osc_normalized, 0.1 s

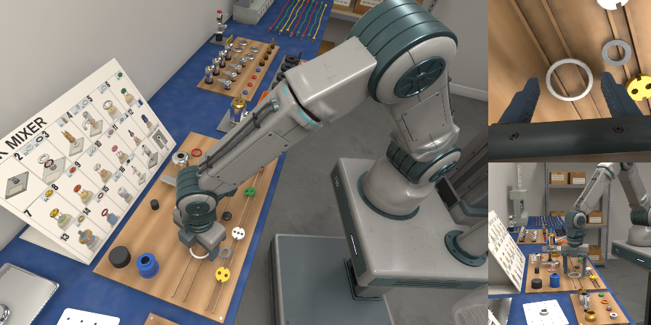R 551 154 24, 0 0 -100, -79 61 0, 69. Camera 499 431 641, -6 -66 -75, -100 -1 9

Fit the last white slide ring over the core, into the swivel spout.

[-0.005, 0.000, -0.015, 0.000, 0.000, 0.000, -0.25]
